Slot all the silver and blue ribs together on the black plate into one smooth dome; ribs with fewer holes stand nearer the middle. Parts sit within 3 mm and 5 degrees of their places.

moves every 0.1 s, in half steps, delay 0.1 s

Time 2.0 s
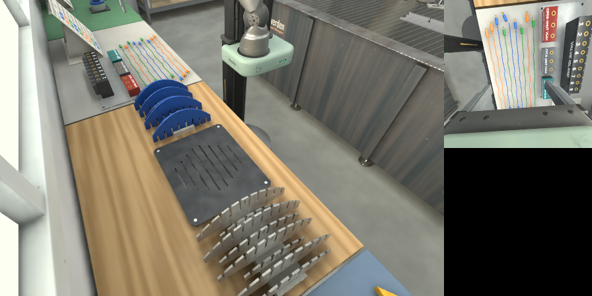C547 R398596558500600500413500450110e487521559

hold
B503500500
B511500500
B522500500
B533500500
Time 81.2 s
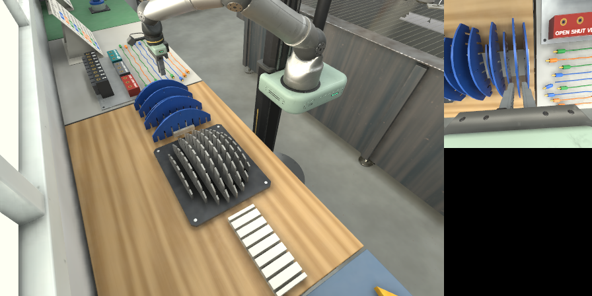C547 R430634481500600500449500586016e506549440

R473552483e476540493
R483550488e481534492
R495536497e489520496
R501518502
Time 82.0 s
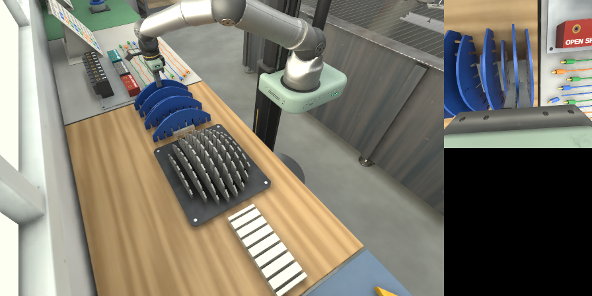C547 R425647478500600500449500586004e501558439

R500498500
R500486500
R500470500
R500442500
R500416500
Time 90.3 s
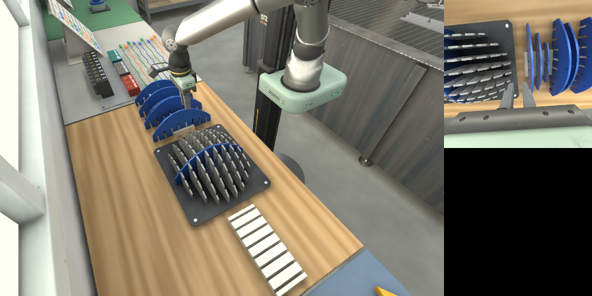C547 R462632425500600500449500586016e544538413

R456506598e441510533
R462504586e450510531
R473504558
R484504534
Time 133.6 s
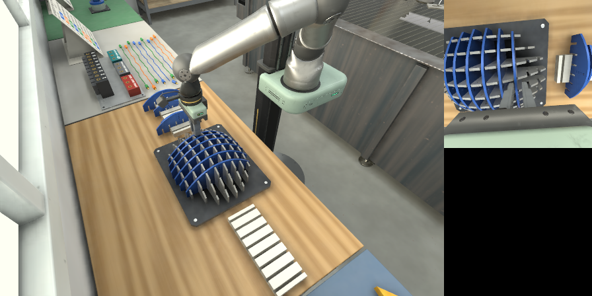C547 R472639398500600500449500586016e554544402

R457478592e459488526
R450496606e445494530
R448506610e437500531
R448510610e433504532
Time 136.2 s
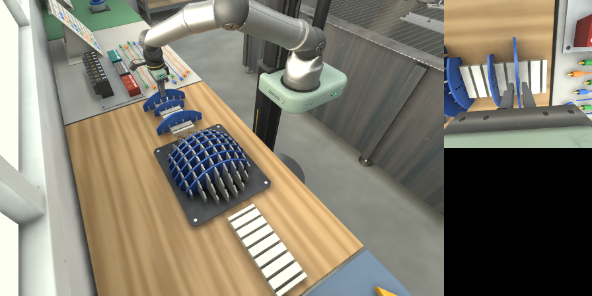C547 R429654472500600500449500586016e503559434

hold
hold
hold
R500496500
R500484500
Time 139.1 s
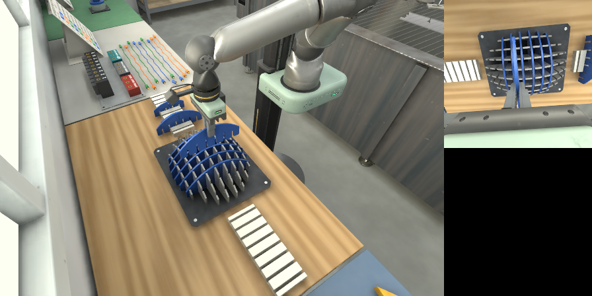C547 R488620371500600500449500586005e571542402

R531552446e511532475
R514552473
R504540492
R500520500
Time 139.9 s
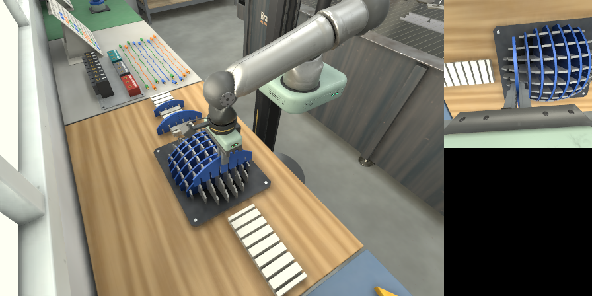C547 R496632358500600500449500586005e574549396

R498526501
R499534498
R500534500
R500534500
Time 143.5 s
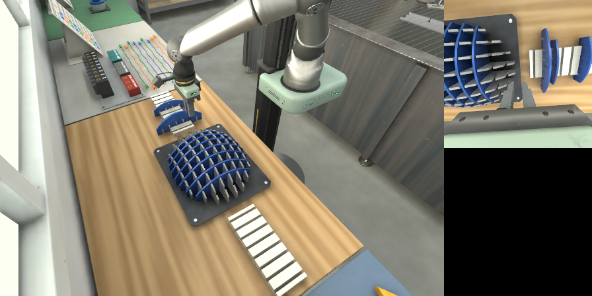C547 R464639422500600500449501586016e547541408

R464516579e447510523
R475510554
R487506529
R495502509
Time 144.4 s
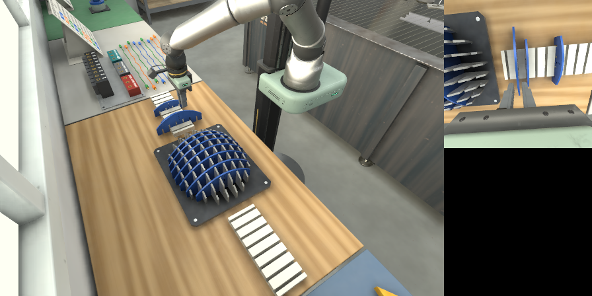C547 R457642438500600500449500586016e534543414

R474538485
R473552483
R483548488
R495536497
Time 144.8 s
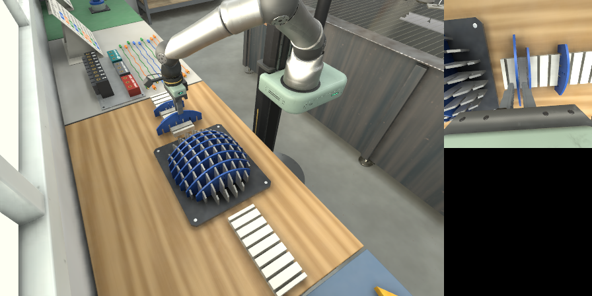C547 R452650435500600500450500586016e528549412

R498518501
R500506500500500500484
hold
hold
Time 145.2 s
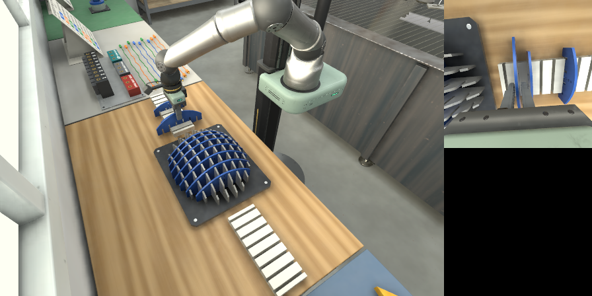C547 R451655434500600500449500586005e526552412

R500500500
R500498500
R500488500
R500472500e510490500
R500450500e517480502
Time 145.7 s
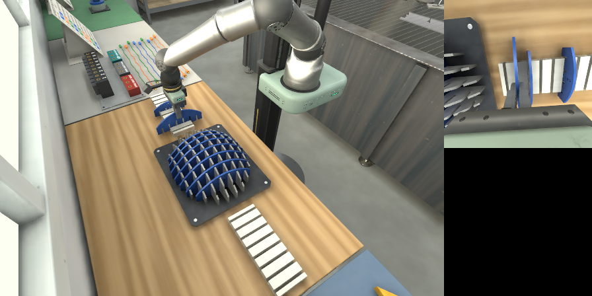C547 R451653434500600500449500586005e527551412

R499428498e525470508
R505410491e533462509
R514404476e543458506
R529422450e553466495
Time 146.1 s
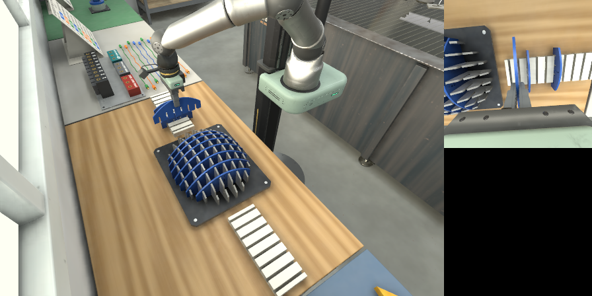C547 R452636433500600500450500586005e532545413

R541448424e563478485
R550468407e565486478
R552480406e562492478
R546500418e549500478
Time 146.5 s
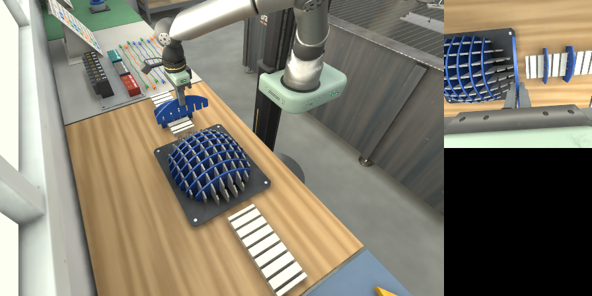C547 R462625415500600500450500586005e546539411

R538520433e533508478
R522530461e516512482
R509530485
R502518496
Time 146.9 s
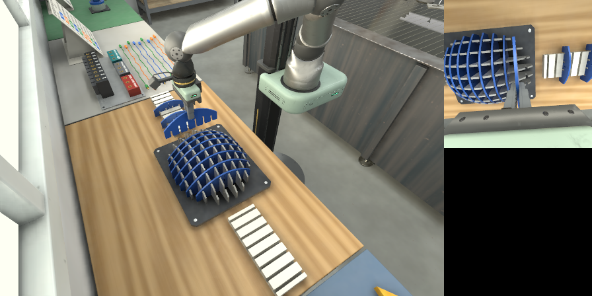C547 R469630403500600500450500586005e554541406

hold
hold
hold
R500514500
R501530502
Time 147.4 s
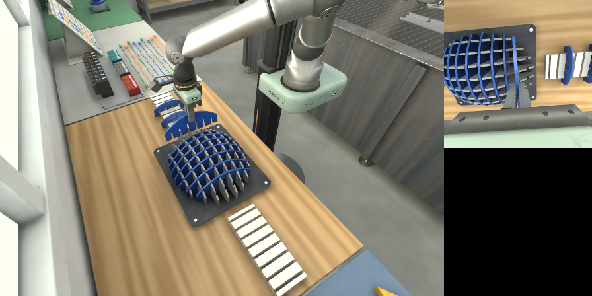C547 R469631403500600500450500586005e553542405

R500536500
R500534500
R498534501
R500534500
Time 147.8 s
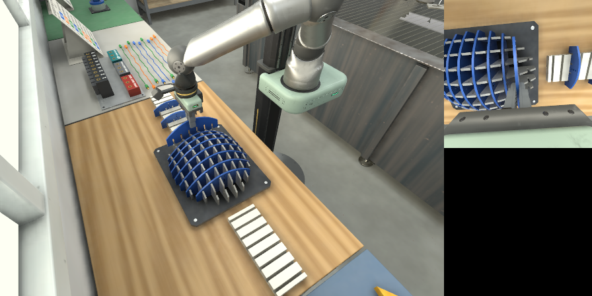C547 R469639403500600500449500586005e552544404

R500534500
R501534502e494518489
R500534500e493520488
R500532500e492516491
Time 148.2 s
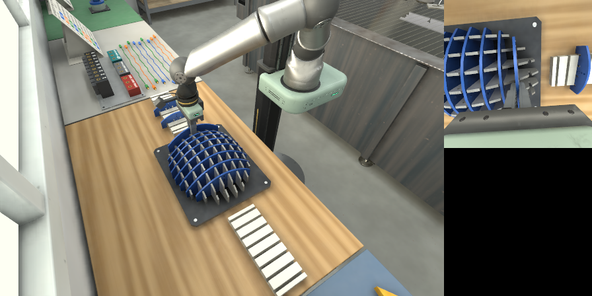C547 R469647403500600500449500586005e549548402

R500526500
R500518500
R500508500
hold
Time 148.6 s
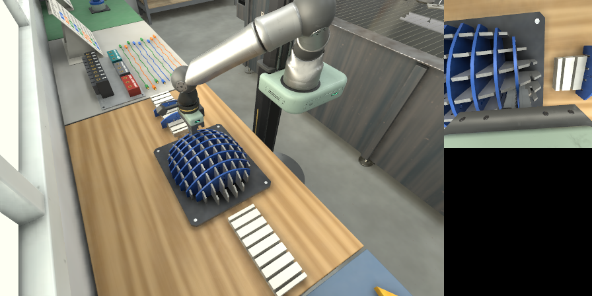C547 R469653403500600500449500586005e548551400

hold
R500500500
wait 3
R500500500500500500511
hold
hold
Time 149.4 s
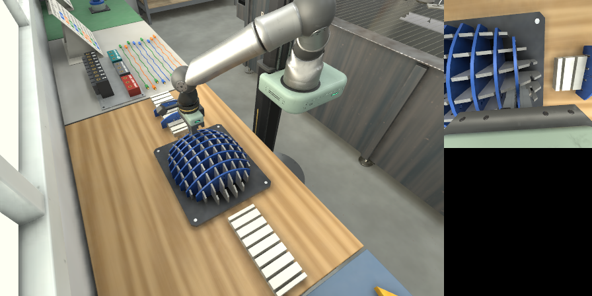C547 R469653403500600500449500586016e548551400

hold
R500494500
R500480500
R498458504
R496434511
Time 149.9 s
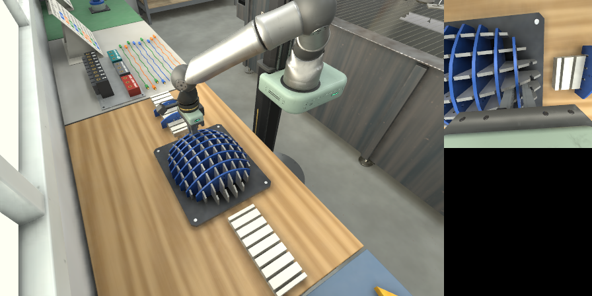C547 R469651403500600500450500586016e548549401

R489430525
R478452552e488478523
R468480571e471490521
R467498574e462496521
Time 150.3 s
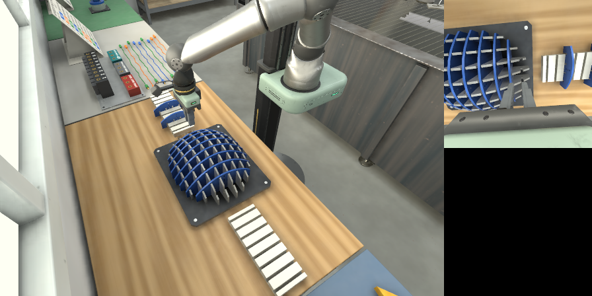C547 R466638410500600500450500586016e549543406

R467508579e455500521
R460516596e443506529
R452522609e433510535
R451524613e427516540
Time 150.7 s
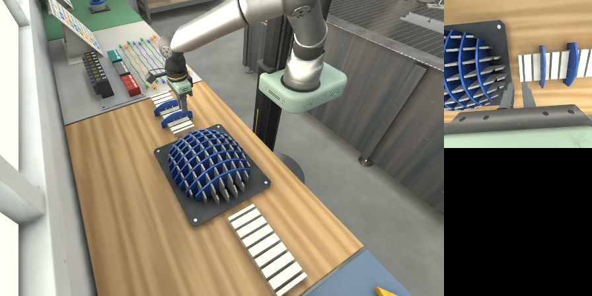C547 R458639428500600500449500586016e538543411

R451526610e426520543
R453528606e428524544
R461526594e438522541
R474520566e457518530
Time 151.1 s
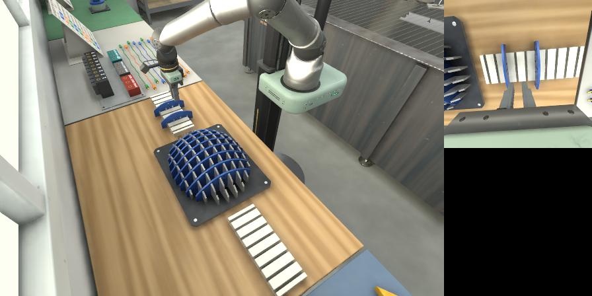C547 R446645453501600500449500586016e521547421

R483512540e474512519
hold
hold
hold
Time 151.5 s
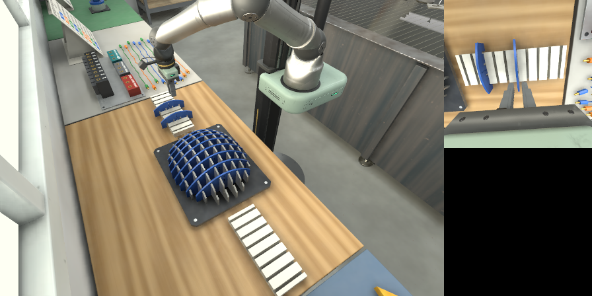C547 R442648463501600500449500586016e514550425

R500500500
R496502498
R486510493
R479524487
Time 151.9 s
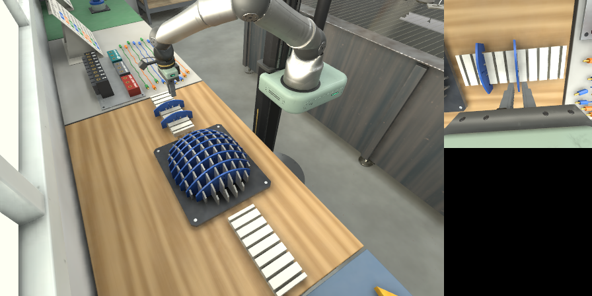C547 R442648463500600500450500586016e514550425

R473544483
R476552486
R486546493
R496530498
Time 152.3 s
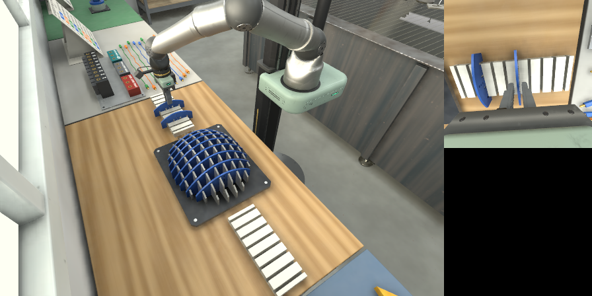C547 R437656459501600500450500586016e510557425

R500514500
R501504502498500501484
hold
R500500500500500500500
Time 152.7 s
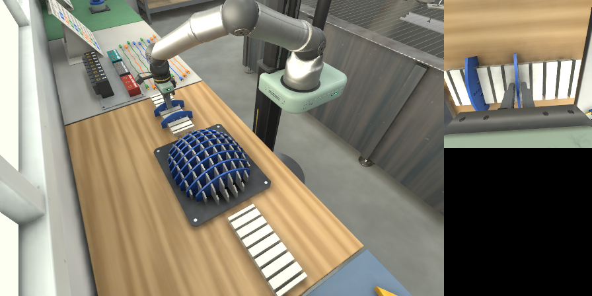C547 R436661459500600500449500586004e508559425

hold
R500494500
R500482500
R500462500e512486495
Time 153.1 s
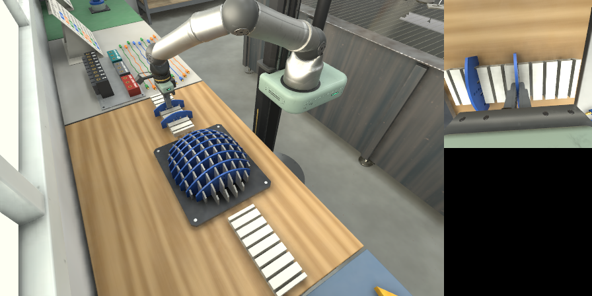C547 R436660459500600500449500586004e508559425

R500434500e519474498
R502412496e528460503
R507398489e535454502
R516406472
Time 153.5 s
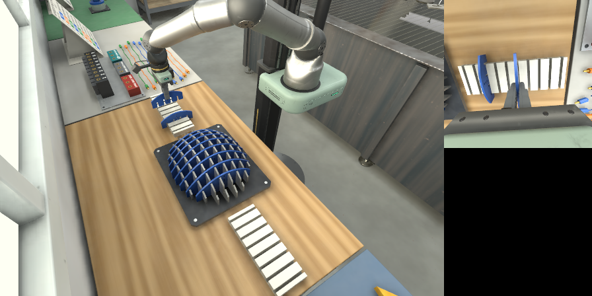C547 R437647459500600500449500586004e513553425

R533434439
R550462412
R558482400e573478453
R560492396e573486453
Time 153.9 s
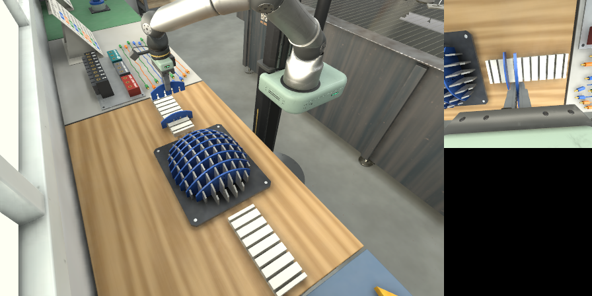C547 R444631446500600500449500586004e525543421

R560494394e572488459
R561492395e572490464
R560492394e570492468
R560492394e567496471
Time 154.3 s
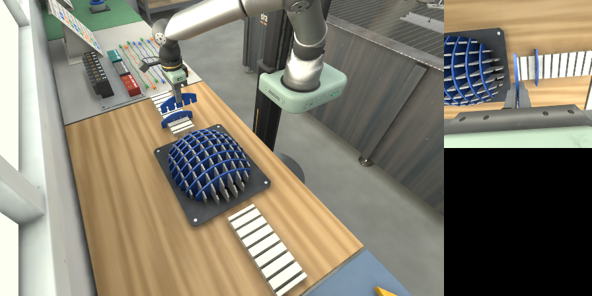C547 R457629423500600500449500586004e542541411

R560492394e565498472
R560492394e562502475
R560494394e557506479
R560494394e553508480
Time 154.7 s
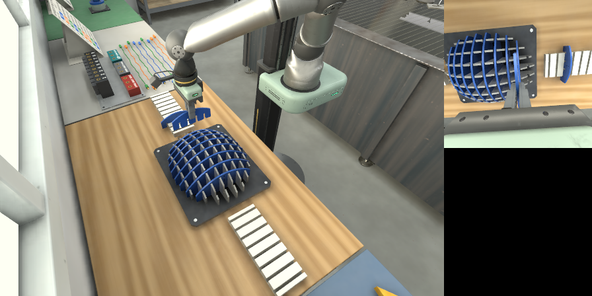C547 R471627399500600500450500586004e557540405

R560492394e550512479
R560492394e546516480
R560492394e542518481
R560496396e536520481
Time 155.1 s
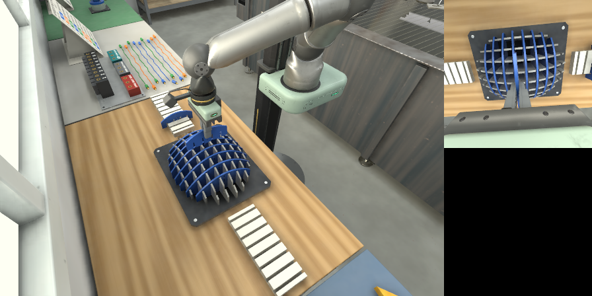C547 R485626376500600500450500586004e569543401

R558508403e529526479
R548530419e519532476
R528562449e510538474
R511576475
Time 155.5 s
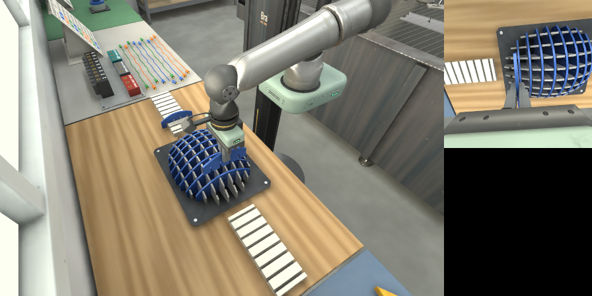C547 R498628355500600500449500586004e576549396

R504564492
R500540500
R500516503
hold
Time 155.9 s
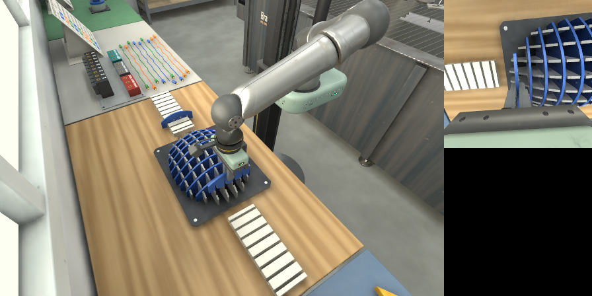C547 R499642351500600500449500586004e575555392

hold
hold
R499514498
R497528497
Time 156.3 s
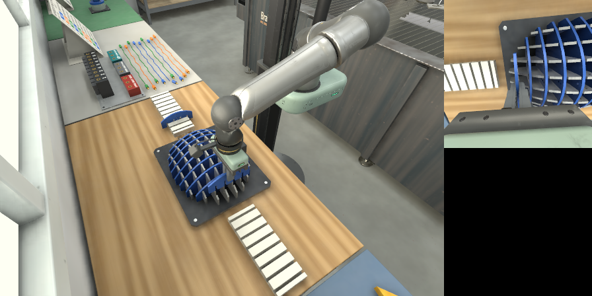C547 R499642352500600500449500586004e575555392

R497532497
R500530500
R501530502
R500530500
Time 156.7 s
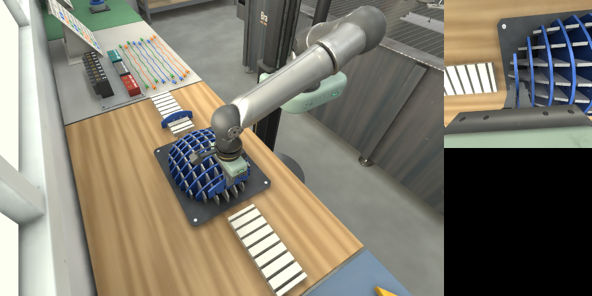C547 R499649351500600500449500586004e574558390

R500530500
R500530500e500520490
R500524500
R500518500
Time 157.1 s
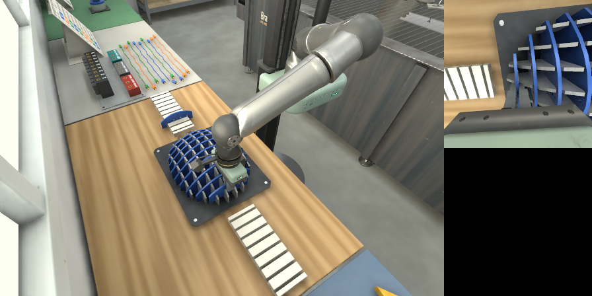C547 R499656351500600500449500586004e573562388

hold
hold
hold
R500502500500500500512
hold
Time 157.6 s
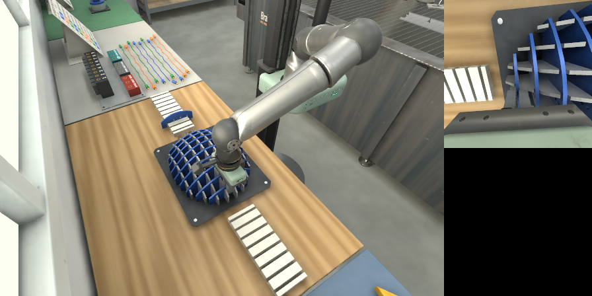C547 R499658351500600500449500586004e573563388

hold
hold
R500490500
R500472500
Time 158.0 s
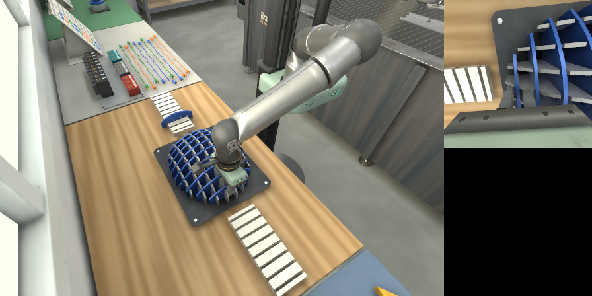C547 R499658351500600500449500586016e573563388

R500444500
R500412500
R496400508e509456524
R489410525e505460522
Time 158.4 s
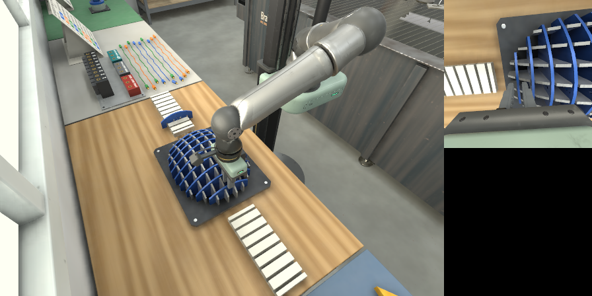C547 R499646351500600499449501586016e574557391

R477440550
R459472583
R449494604
R447502611e467478520
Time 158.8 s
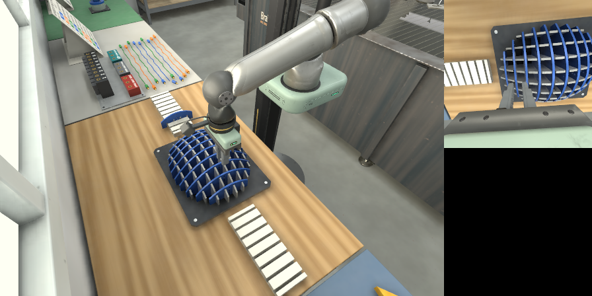C547 R493632363500600499449501586016e573547397

R447508611e463486518
R447514611e456486518
R447516611e450488518
R447518609e446492519
